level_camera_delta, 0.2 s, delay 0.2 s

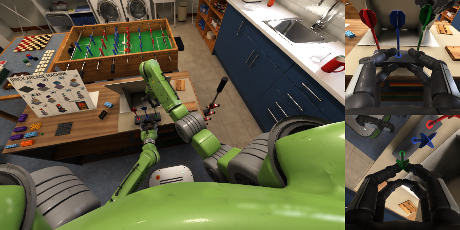R -106 600 426, -3 100 -1, -83 -2 56, 3, tips 19 -8 146, 18 11 146, -18 5 145, -18 -6 145. L -154 674 324, -17 34 92, 98 0 19, 20, tips 18 18 146, 18 -18 147, -18 -18 147, -18 18 147. Base. Camera 1545, 0 87 49, 100 0 0

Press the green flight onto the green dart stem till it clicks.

R500506500499500499497t500507497i500488495m500491496r500509495 L500500500500500500499t500500500i500500500m500500500r500500499 B500500500
